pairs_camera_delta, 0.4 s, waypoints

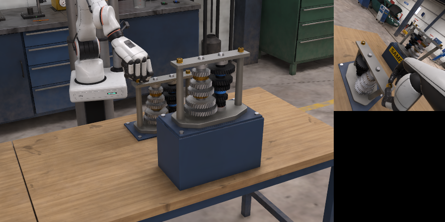R -118 -116 1789, 3 90 43, 82 22 -53, 6, tips 26 46 155, 26 84 157, 9 64 101, -14 58 91, -30 57 82. Base. Camera 1676, -2 -90 -43

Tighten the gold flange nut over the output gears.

position x=+0 y=+0 z=+0 rotation rx=-0.1 ry=+0.0 rz=+0.1 grip=-2 thumb thumb_x=-16 thumb_y=+2 thumb_z=+0 index index_x=+13 index_y=-2 index_z=+0 middle middle_x=+0 middle_y=+0 middle_z=+0 ring ring_x=+0 ring_y=+0 ring_z=+0 little little_x=+0 little_y=+0 little_z=+0 | base forward=+0 left=+0 turn_left=+0.0
